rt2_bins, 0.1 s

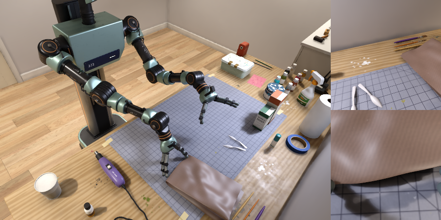R 779 -64 20, 54 -2 -84, 0 -100 3, 126, tips 0 -74 145, 12 74 146, -12 74 147. L 812 195 198, 92 -21 -34, -27 -95 -14, 126, tips 0 101 126, 12 -102 129, -12 -102 129. Camera 1114 -515 916, -49 52 -70, 70 71 4

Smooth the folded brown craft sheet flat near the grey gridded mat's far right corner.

0 127 128 131 132 128 125 0 128 128 128 128 128 128 128 128 128 128 128 128 128 128 128 0 128 128 128 128 128 128 128 128 128
